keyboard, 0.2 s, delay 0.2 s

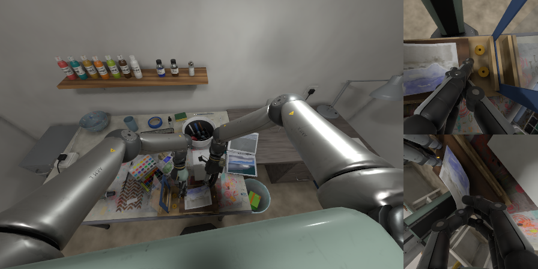R 34 764 261, -20 80 -56, 54 57 62, 0, tips 0 -3 143, 23 -6 142, 0 9 147, -23 -5 142. L -121 794 232, -5 82 -57, -100 1 9, 0, tips 0 -22 143, 23 -3 154, 0 -32 158, -23 -8 156. Base. Head -9 52. Camera 853, 0 78 62, 100 0 0

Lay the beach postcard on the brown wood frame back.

R> d3 f5
